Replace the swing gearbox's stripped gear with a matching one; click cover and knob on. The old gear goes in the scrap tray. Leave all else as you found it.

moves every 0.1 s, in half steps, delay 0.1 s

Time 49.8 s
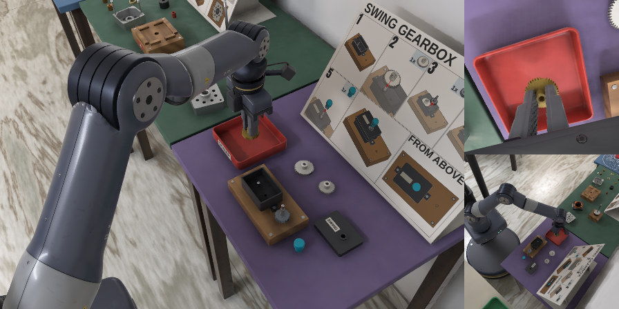C548 R498677425500600500550500413013e460585357

R500518494
hold
R500502497
hold
hold
hold
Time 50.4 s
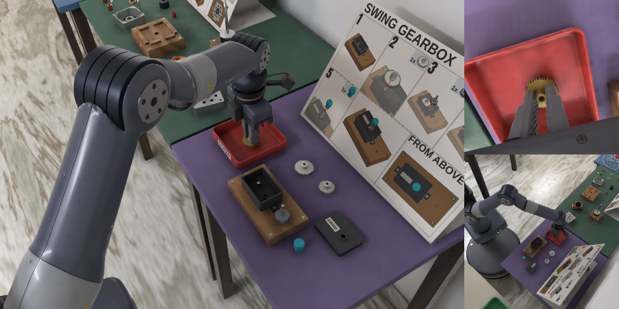C548 R499680424500600500550500413013e460586358

hold
R499500499
R499502499
R500502497
R500502497
hold
R499500499
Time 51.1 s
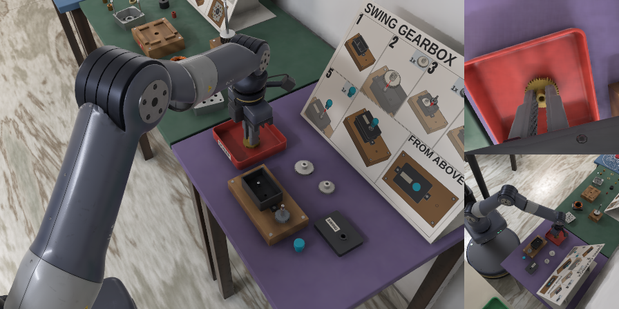C548 R499681424500600500550500413013e460586358

R499502499
hold
R499502499
hold
R500502497
